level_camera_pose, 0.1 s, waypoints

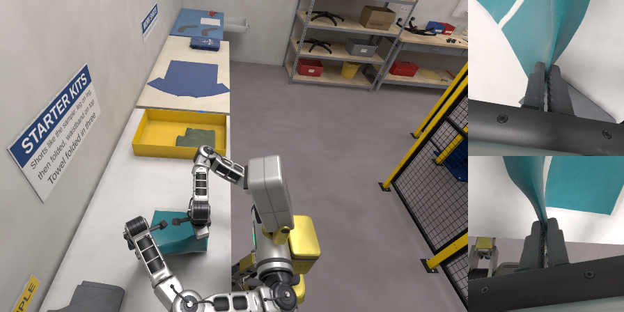R -47 973 550, -5 99 13, -39 -15 91, 6. L -240 975 472, -4 99 13, 39 14 -91, 6. Base. Camera 2010, 7 68 73, 99 -11 0
R488743388495599513461485591006 L440744368496599513539514409006 B500500500

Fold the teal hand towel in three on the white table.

R487740390494599515456484589008 L440741369495599514544515411007
